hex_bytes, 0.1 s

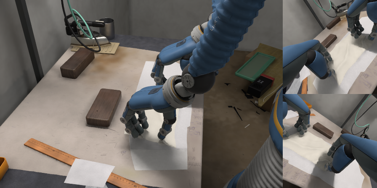R 119 646 913, 0 100 -2, -98 0 19, 41, tips 27 38 198, 37 106 200, 7 106 200, -22 107 194. L 35 654 685, 0 100 3, 84 1 -55, 46, tips 26 -39 198, 37 -110 200, 7 -111 200, -22 -112 193. Camera 1497, 0 60 80, 100 0 0

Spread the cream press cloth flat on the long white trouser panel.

80180C8407EB807818CB78007F27F47FF7C87F38007F17F38008008008047FC81D800800800B38800800800800800800800800800800800800
